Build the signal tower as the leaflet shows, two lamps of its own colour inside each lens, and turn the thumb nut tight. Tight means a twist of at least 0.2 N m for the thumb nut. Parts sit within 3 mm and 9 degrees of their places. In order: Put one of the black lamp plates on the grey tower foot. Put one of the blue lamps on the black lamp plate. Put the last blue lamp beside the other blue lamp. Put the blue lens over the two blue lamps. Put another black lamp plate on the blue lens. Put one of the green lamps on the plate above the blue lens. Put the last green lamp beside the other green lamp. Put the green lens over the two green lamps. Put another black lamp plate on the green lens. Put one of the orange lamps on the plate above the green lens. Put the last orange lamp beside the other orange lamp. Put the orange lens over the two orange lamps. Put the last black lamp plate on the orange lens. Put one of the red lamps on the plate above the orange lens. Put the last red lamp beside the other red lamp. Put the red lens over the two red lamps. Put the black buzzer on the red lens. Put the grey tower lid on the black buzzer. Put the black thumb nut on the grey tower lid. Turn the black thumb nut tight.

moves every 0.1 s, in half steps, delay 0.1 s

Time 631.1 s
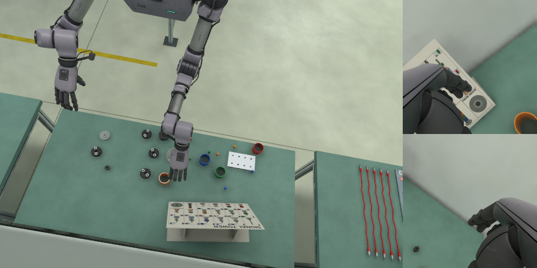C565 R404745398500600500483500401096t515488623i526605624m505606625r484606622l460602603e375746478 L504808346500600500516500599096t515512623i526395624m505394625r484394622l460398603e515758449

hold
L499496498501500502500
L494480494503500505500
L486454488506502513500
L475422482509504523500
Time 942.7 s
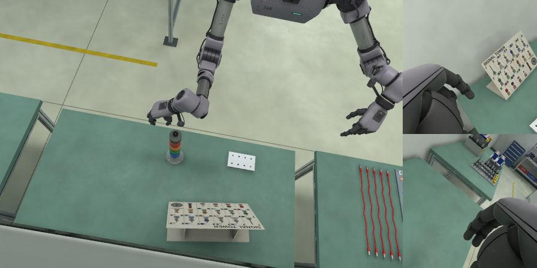C565 R483770386500600500400500505043t515518625i523576625m505575626r489540566l473538560e535744459 L671726365478597512539497592048t515497624i524410626m505457574r489460566l473462559e721725443

R454488521498466501500
R456488520500468500500
R464490515500476500500
R479492508500484500500
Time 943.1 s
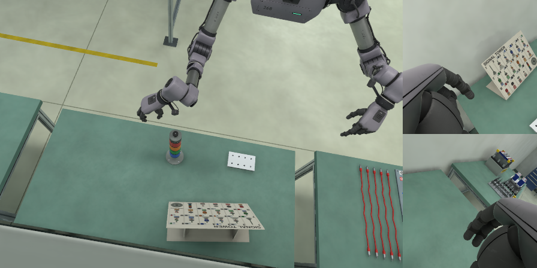C565 R475768389500600500402500482043t515518625i523576625m505575626r489540566l473538560e527745467 L671726365478597512539497592048t515497624i524410626m505457574r489460566l473462559e721725443

R493496504500492500500
hold
hold
hold
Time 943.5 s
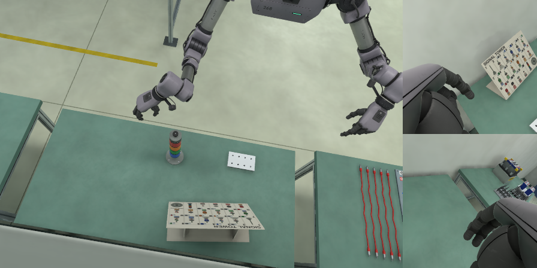C565 R472767391500600500403500475043t515518625i523576625m505575626r489540566l473538560e523745470 L671726365478597512539497592048t515497624i524410626m505457574r489460566l473462559e721725443

hold
hold
hold
hold
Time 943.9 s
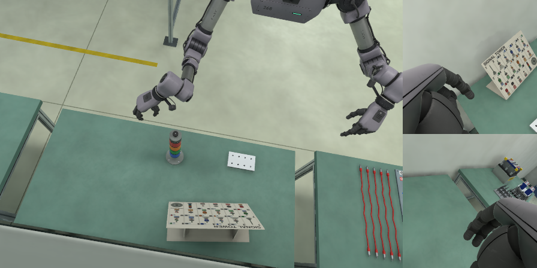C565 R472767391500600500403500475043t515518625i523576625m505575626r489540566l473538560e523745470 L671726365478597512539497592048t515497624i524410626m505457574r489460566l473462559e721725443

hold
hold
hold
hold
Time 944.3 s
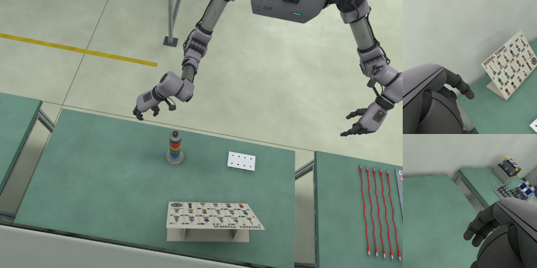C565 R472767391500600500403500475043t515518625i523576625m505575626r489540566l473538560e523745470 L671726365478597512539497592048t515497624i524410626m505457574r489460566l473462559e721725443

done
